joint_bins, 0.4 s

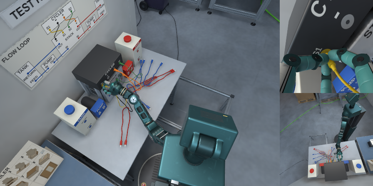R joints -49 28 93 67 -26 122, 426 557 1091, 26 89 -37, -9 -36 -93, 3, tips 0 -4 145, 10 6 151, -11 7 150. Torso joints 658. Base. Camera -106 102 2055, 47 18 -86, 25 -96 -6

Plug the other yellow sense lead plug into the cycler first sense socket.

127 131 121 135 130 119 4 128 128 128 129 129 129 127 129 129 128 128 128 128
